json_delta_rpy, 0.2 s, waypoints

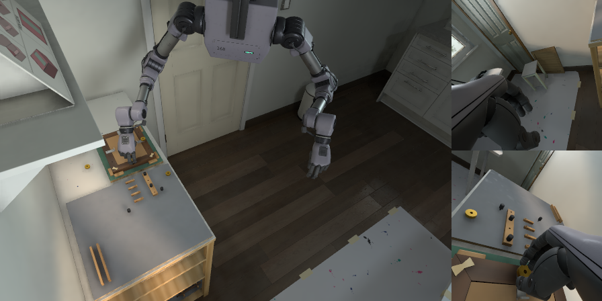R 379 -424 62, 2 1 -100, 96 28 2, 17, tips 15 31 124, 22 63 125, 5 64 125, -12 41 57, -27 39 52. L 401 401 202, 0 -1 -100, -100 1 0, 34, tips 15 -23 124, 23 -71 125, 5 -71 125, -11 -40 66, -27 -38 60. Base. Camera 1228 66 1142, -68 -4 -73, -14 99 8

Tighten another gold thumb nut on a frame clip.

{"right": {"position": {"x": 1.1, "y": 0.7, "z": 0.0}, "rotation": {"roll": -0.4, "pitch": -0.6, "yaw": -24.5}, "grip": 0.03, "thumb": {"thumb_x": 1.5, "thumb_y": 10.6, "thumb_z": -2.9}, "index": {"index_x": 0.3, "index_y": -3.2, "index_z": -0.7}, "middle": {"middle_x": 0.0, "middle_y": -5.9, "middle_z": -2.1}, "ring": {"ring_x": 0.1, "ring_y": 0.1, "ring_z": -0.1}, "little": {"little_x": 0.0, "little_y": 1.0, "little_z": -0.9}}, "left": {"position": {"x": 0.5, "y": 0.0, "z": 0.3}, "rotation": {"roll": 0.1, "pitch": 0.0, "yaw": 0.0}, "thumb": {"thumb_x": -0.1, "thumb_y": -0.1, "thumb_z": 0.0}, "index": {"index_x": 0.1, "index_y": -0.1, "index_z": 0.0}, "middle": {"middle_x": 0.0, "middle_y": 0.1, "middle_z": -0.8}, "ring": {"ring_x": -0.1, "ring_y": 0.0, "ring_z": 0.1}, "little": {"little_x": -0.1, "little_y": -0.2, "little_z": -0.5}}}
